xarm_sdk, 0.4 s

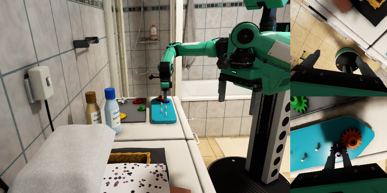R 458 -349 50, 0 0 -100, -51 -86 0, 21. L 592 313 276, 0 0 -100, 0 -100 0, 110. Camera 1095 729 533, -39 -85 -35, -90 43 -4
right.set_servo_cartesian([458.2, -348.7, 50.4, 179.9, -0.1, -30.5])
right.set_gripper_position(161)
left.set_servo_cartesian([591.7, 312.8, 276.3, 180.0, 0.1, 0.0])
left.set_gripper_position(850)

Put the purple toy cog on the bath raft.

right.set_servo_cartesian([458.4, -349.5, 49.5, 179.9, -0.1, -30.5])
right.set_gripper_position(284)
left.set_servo_cartesian([592.1, 312.7, 276.0, 179.9, 0.1, 0.0])
